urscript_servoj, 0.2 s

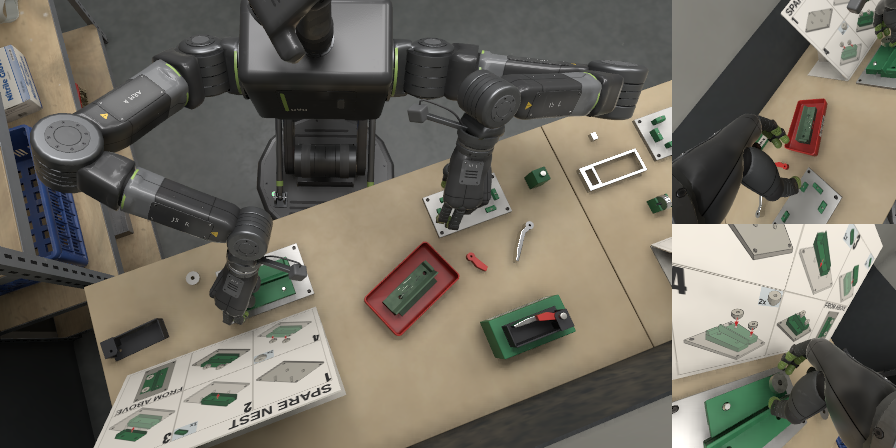R joints 133 30 -118 114 76 -80 110, 510 -137 58, -1 0 -100, 89 -45 0, 42, tips 15 18 124, 24 76 125, 6 75 125, -10 40 66, -21 39 59. L joints 139 74 -80 140 101 -95 62, 331 247 191, 0 0 -100, -100 8 0, 52, tips 15 -13 124, 23 -80 125, 6 -81 125, -10 -41 66, -21 -39 59. Torso joints 179. Base. Camera 574 45 1009, -23 0 -97, -1 100 0
servoj([2.3138, 0.5267, -2.0668, 1.9959, 1.3249, -1.4014, 1.9139]) # right
rq_move(142) # right
set_thumb([0.015, 0.018, 0.124]) # right
set_index([0.024, 0.076, 0.125]) # right
set_middle([0.006, 0.075, 0.125]) # right
set_ring([-0.010, 0.040, 0.066]) # right
set_little([-0.021, 0.039, 0.059]) # right
servoj([2.4182, 1.2995, -1.3921, 2.4348, 1.7576, -1.6587, 1.0896]) # left
rq_move(117) # left
set_thumb([0.015, -0.013, 0.124]) # left
set_index([0.023, -0.080, 0.125]) # left
set_middle([0.006, -0.081, 0.125]) # left
set_ring([-0.010, -0.041, 0.066]) # left
set_little([-0.021, -0.039, 0.059]) # left
set_torso([0.179])
set_base([0.000, 0.000, 0.0000])

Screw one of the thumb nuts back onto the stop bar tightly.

servoj([2.3204, 0.6854, -2.0734, 2.0621, 1.2486, -1.1451, 1.4916]) # right
rq_move(141) # right
set_middle([0.006, 0.076, 0.125]) # right
set_little([-0.021, 0.039, 0.060]) # right
servoj([2.4215, 1.2976, -1.3898, 2.4332, 1.7607, -1.6616, 1.0900]) # left
rq_move(118) # left
set_middle([0.006, -0.081, 0.126]) # left
set_ring([-0.010, -0.041, 0.067]) # left
set_torso([0.178])
